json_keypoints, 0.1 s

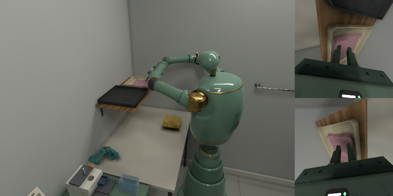R 661 -123 443, 62 23 -74, -69 -27 -67, 20. L 616 -2 443, 67 7 -74, 70 26 66, 20. Base. Camera -374 1177 1010, 59 -69 -43, -77 -64 -3
{"right": {"points": [586.3, -151.7, 532.3, 675.0, -118.1, 456.2, 647.5, -128.8, 429.7]}, "left": {"points": [535.7, -11.3, 531.1, 630.3, 2.8, 455.9, 602.6, -7.7, 429.6]}, "base": [0.0, 0.0, 0.000]}

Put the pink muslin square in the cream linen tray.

{"right": {"points": [584.8, -152.0, 541.7, 673.5, -118.6, 465.6, 646.0, -129.3, 439.1]}, "left": {"points": [534.6, -10.7, 539.6, 629.1, 3.3, 464.3, 601.4, -7.2, 438.1]}, "base": [0.2, 0.0, 0.000]}
